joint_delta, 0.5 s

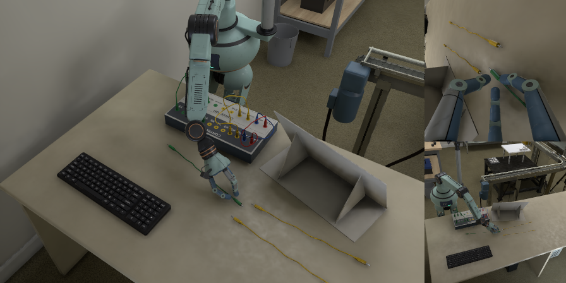R joints -26 78 55 77 34 65, 600 466 32, 17 72 -67, -17 -65 -74, 20, tips 0 -18 147, 15 9 147, -15 9 147. Torso joints 311. Base. Camera 1336 882 1147, -58 -39 -71, -56 83 0

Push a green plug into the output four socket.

R495550431474503531496t500502500i498499500m502499500 B500500500
